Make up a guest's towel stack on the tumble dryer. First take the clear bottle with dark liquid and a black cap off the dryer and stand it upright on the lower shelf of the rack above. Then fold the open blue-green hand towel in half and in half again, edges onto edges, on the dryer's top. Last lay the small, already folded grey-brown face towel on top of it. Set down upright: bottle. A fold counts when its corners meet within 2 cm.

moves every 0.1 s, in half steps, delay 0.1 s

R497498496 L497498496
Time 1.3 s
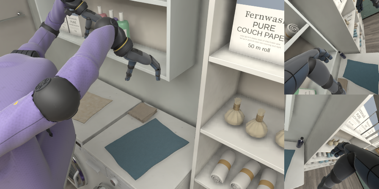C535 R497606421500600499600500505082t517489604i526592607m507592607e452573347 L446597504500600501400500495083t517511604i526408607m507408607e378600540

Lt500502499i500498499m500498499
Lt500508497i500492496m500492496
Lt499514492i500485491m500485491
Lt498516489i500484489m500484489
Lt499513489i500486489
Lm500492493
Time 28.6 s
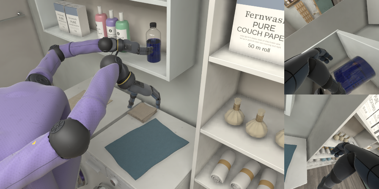C535 R496636421500600499600500505082t517489604i526592607m507592607e453601346 L495630537570517569430500571078t517507605i526414607m507414607e379633540

L453534437487494506500t500493500i500512500m500512500
L466558439479488507500t500488500i500511500m500511500
L479574443475484508500i500505500m500505500
L488582447471484509500t500491500i500505500m500505500
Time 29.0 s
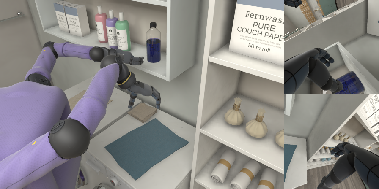C535 R496636421500600499600501505082t517489604i526592607m507592607e453601347 L486640524564528571425505566051t517495606i526428607m507428607e374628539

L490586449471484511500t500494500i500506499m500504500
L490586449471482511500t500498500i500502500m500502500
L490584449471482509500t500491499i500507499m500504499
L488586449471484511500t500501500i500499500m500499500
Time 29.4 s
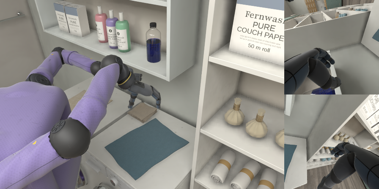C535 R497636421500600499600501505082t517489604i526592607m507592607e453601347 L484660513552548570416513553040t517488606i526432606m507432606e382637540

L486586452471484511500t500501500
L485586454471484511500e537544490
L479586459472488513500
L472584462472492513500
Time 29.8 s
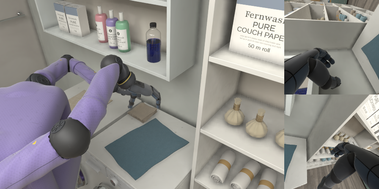C535 R497636421500600499600500505082t517489604i526592607m507592607e453601347 L481680502540567563410517539041t517488606i526431606m507431606e390647538

L462588467472494515500t500501500
L459584472472498517500
L452582479473502519500
L445582486475504518500
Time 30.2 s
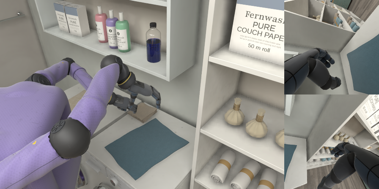C535 R497636421500600499600501505082t517489604i526592607m507592607e453601347 L473701496529583548407513533041t517488606i526431606m507431606e390652538

L440580489474506516500
L438578492474508516500
L438578494475508518500
L438578494475508518500
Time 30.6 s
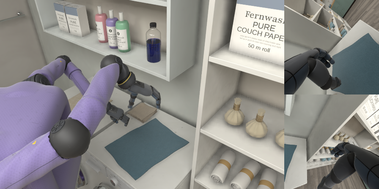C535 R496636421500600499600500505082t517489604i526592607m507592607e453601347 L460720494519594529407508536042t517488606i526431606m507431606e384648539

L438576494473510519500
L436576494475510518500
L436578494475508518500
L442574493476508516500
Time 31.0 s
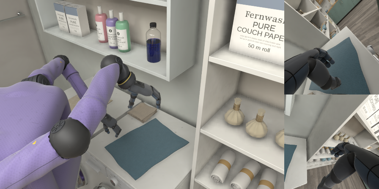C535 R497636421500600499600501505082t517489604i526592607m507592607e453601347 L446738492506599509409502541042t517488606i526431606m507431606e381647539

L465542495485506510500
L488510498
hold
L498498498
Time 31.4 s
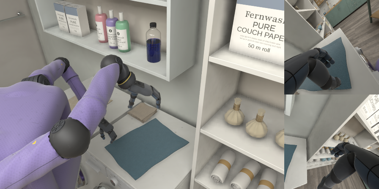C535 R497636421500600499600501505082t517489604i526592607m507592607e453601347 L440746491500600500410500544042t517488606i526431606m507431606e381650539

hold
L498502498
L496526499
L495552497
L495556497
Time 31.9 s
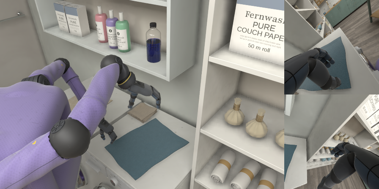C535 R497636421500600499600500505082t517489604i526592607m507592607e453601347 L439749492500600500410500544042t517488606i526431606m507431606e381653538

L496548499
L498536498
L498526498
L498520498
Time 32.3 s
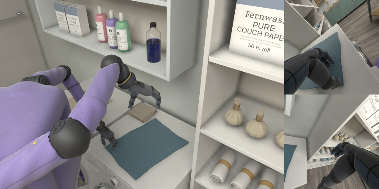C535 R497636421500600499600501505082t517489604i526592607m507592607e453601347 L439761492500600500410500544042t517488606i526431606m507431606e381662536

L498518498
L498510498
hold
hold
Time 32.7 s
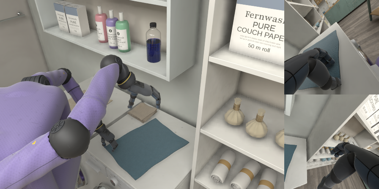C535 R496636421500600499600500505082t517489604i526592607m507592607e453601347 L439764491500600500410500544042t517489606i526432606m507432606e381665535

L500502498t500495500i500504501m500504501
L502498498
L501498496i500504500m500504500
L501500496t500495500i500505500m500505500
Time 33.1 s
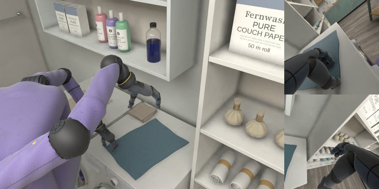C535 R497636421500600499600501505082t517489604i526592607m507592607e453601347 L440764491500600500410500545037t517487606i526434607m507434607e381665535

L501500496t500496500i500505500m500505500
L501500496t500496500i500505500m500505500
L501500496t500496500i500505500m500505500
L501500496t500496500i500505500m500505500
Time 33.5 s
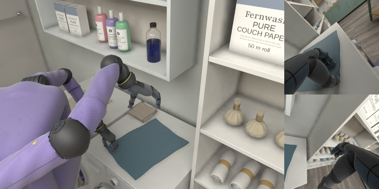C535 R497636421500600499600501505082t517489604i526592607m507592607e453601347 L441764491500600500410500544028t517483606i526439607m507439607e382665535

L502500498t500495500i500505500m500505500
L500500498t500495500i500505500m500505500
L501500496t500495500i500505500m500505500
L501500496t500495500i500505500m500505500
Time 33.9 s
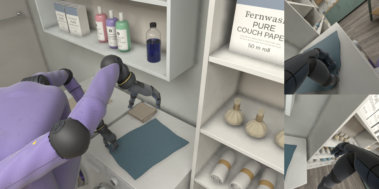C535 R497636421500600499600500505082t517489604i526592607m507592607e453601347 L442764490500600500410500544019t517479606i526445607m507445607e383666534

L501500496t500494500i500505500m500505500
L501500496t500494500i500505500m500505500
L501500496t500493500i500505500m500505500
Lt500493499i500505500m500505500
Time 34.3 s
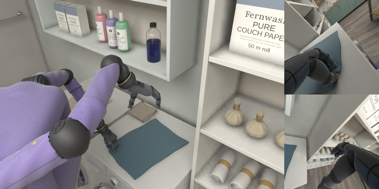C535 R497636421500600499600500505082t517489604i526592607m507592607e453601347 L443763490500600500410500544009t516475606i526450607m507450607e384666534

L501500496t501492499i500505500m500505500
Lt501492499i500506500m500506500
L499502496t501497500i500506500m500506500
Lt502490497i500505497m500503498
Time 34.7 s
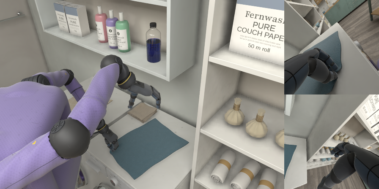C535 R497636421500600499600500505082t517489604i526592607m507592607e453601347 L444763489500600500410500545001t515472606i526455607m507455607e384666534

L496502499t504476491i500513492m500508495
Lt506465483i500520486m500512493
Lt507463481i500522485m500514493
Li500522486
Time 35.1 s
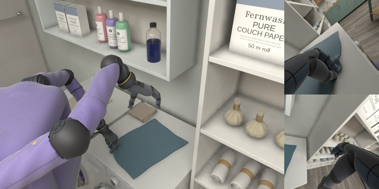C535 R497636421500600499600501505082t517489604i526592607m507592607e453601347 L444764489500600500410500545000t515470606i526457606m507457606e385666534

hold
hold
L504482489500508500500
L515462477500516500500
L522450470502522500500t505470483
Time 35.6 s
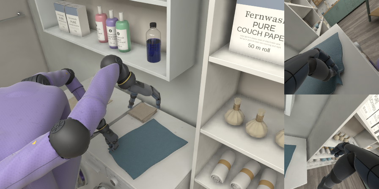C535 R496636421500600499600500505082t517489604i526592607m507592607e453601347 L445761488500600500412500548000t517463605i526460605m507460605e386666534

L523448468504526501500
L523450468506528501500
L523452468506530501500
L523454466506530501500t501492497i500503497m500500499
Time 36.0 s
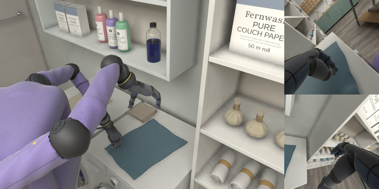C535 R497636421500600499600501505082t517489604i526592607m507592607e453601347 L451751481500600503424498565000t517463605i526460605m507460605e394659535

L525452466506530499500e548472494
L525452466506532501500t501490497i500504497e547472492
L525452466506532501500t503480491i500512493m500506497e545478489
L523454466506530501500t503481491i500511493m500505497
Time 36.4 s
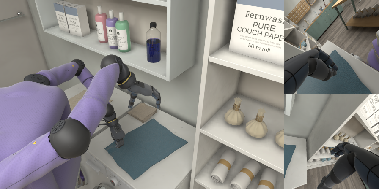C535 R497636421500600499600500505082t517489604i526592607m507592607e453601347 L457741474500600508441494581000t516464605i526458606m507458606e403653534

L521458468506528501500t502490496i500506497m500502499
L513472480504518499500t502497498i500501499m500499500
Lt502501499i500499500m500498501
L497496496
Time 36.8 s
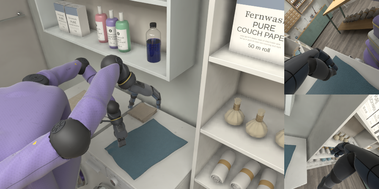C535 R497636421500600499600501505082t517489604i526592607m507592607e453601347 L461734470501599511455490589000t517463605i526457606m507457606e410649532

L497498496500500500500
L496500501500498500500t501499500m500499501
L484508513498484500500t501506501i500493502m500492502
L470516527496470499500t501519502i500481502m500483502
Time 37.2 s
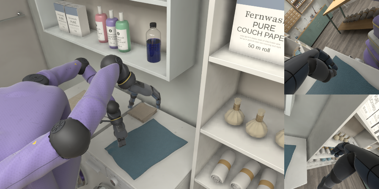C535 R497636421500600499600501505082t517489604i526592607m507592607e453601347 L461734470501599511453491588000t517465604i526456606m507456606e410649532

L463520534494466499500t501528501i500472501m500474502
L463522534494466499500m500481500
L463522532494466499500t500514499i500485499m500485499
L463520532494464499500t499506499
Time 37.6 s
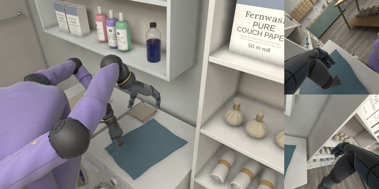C535 R496636421500600499600500505082t517489604i526592607m507592607e453601347 L453740478500600507432495573043t518490606i526431608m507431608e399651536

L463520532496464499500i500497499m500497499
L465524532496466499500t499501500
L465530534494466499500t499499500i500501499m500501499
L467540532494468499500
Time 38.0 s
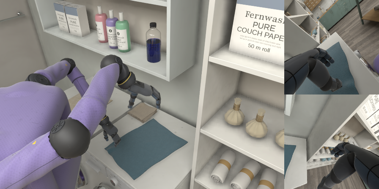C535 R497636421500600499600501505082t517489604i526592607m507592607e453601347 L445745485499600502415498553051t517493605i526427607m507427607e389652538

L477554518496478499500
L489560506500490498500
L496550501
L498536498
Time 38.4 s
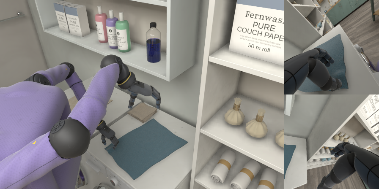C535 R497636421500600499600501505082t517489604i526592607m507592607e453601347 L441757489500600500409500541049t517492605i526428606m507428606e386657537

L500528498500500500500
L500524498
L498514498
hold
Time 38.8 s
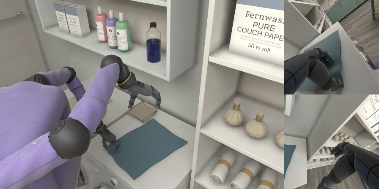C535 R497636421500600499600501505082t517489604i526592607m507592607e453601347 L441764489500600500409500541049t517492605i526428606m507428606e387663535

hold
L499500496t500494500i500505500m500505500
L501498496
L501498496
L501498496t500495500i500505500m500505500
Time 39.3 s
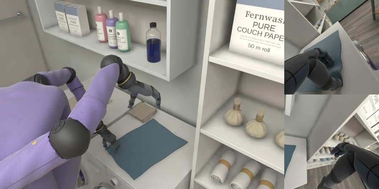C535 R497636421500600499600500505082t517489604i526592607m507592607e453601347 L442764489500600500409500541043t517489605i526431606m507431606e388664535

L501498496i500505500m500505500
L501500496t500496500
L504500497t500496500i500504500m500504500
L504498497t500496500i500504500m500504500
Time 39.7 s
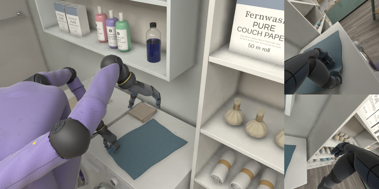C535 R497636421500600499600501505082t517489604i526592607m507592607e453601347 L443764489500600500409500541034t517485605i526436606m507436606e388664534

L503498495t500496500i500504500m500504500
L503500495t500496500i500504500m500504500
L501500496t500496500i500504500m500504500
L501498496t500496500i500504500m500504500
